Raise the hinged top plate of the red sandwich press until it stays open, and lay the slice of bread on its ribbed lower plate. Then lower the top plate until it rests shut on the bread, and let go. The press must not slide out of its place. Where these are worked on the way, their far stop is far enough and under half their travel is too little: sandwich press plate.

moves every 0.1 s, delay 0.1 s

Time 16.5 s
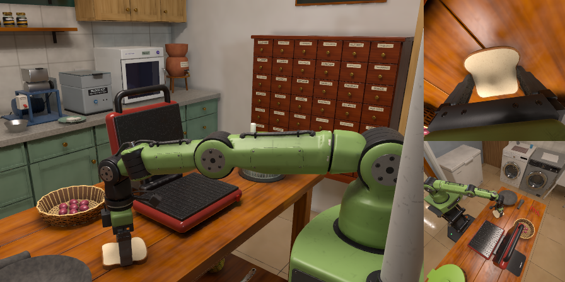C517 R443636443500600500534500406094e504562425

hold
R502502500500500500490
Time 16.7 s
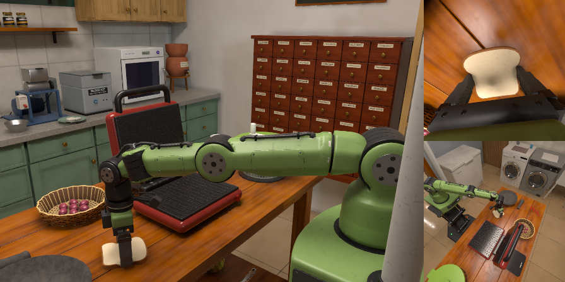C517 R443637443500600500534500406094e504564425

R502502500500500500490
R503502499500500500490
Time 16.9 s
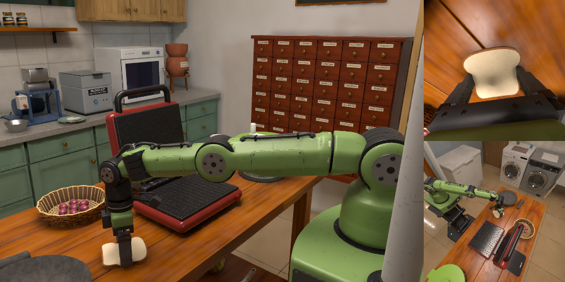C517 R443637443500600500534500406094e504564425

hold
R502502500500500500490
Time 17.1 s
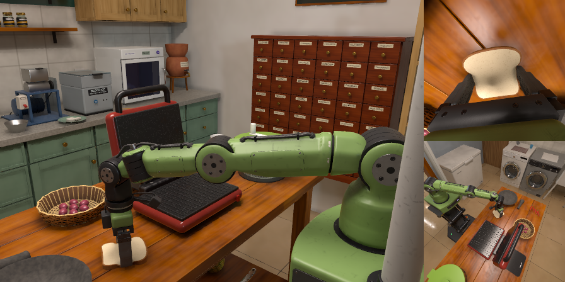C517 R443637443500600500534500406088e504564425

R502502500500500500490
R503502500500500500490
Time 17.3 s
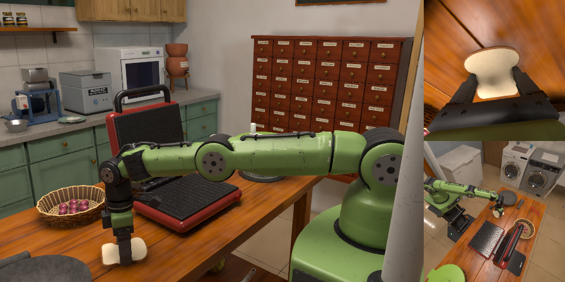C517 R443637443500600500534500406079e504564425

R503502500500500500490
R503502500500500500490
